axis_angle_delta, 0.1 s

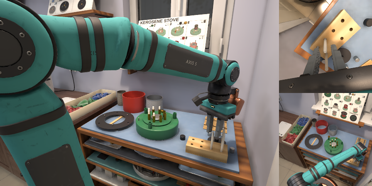R 485 -151 123, 0 0 -100, 40 92 0, 26. Camera -87 -268 449, 73 61 -31, 63 -78 -3

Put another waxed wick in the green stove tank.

position: -0.1 0.0 -0.3; rotation: -0.41 -0.91 0.00 0.5; gripper: 0.0
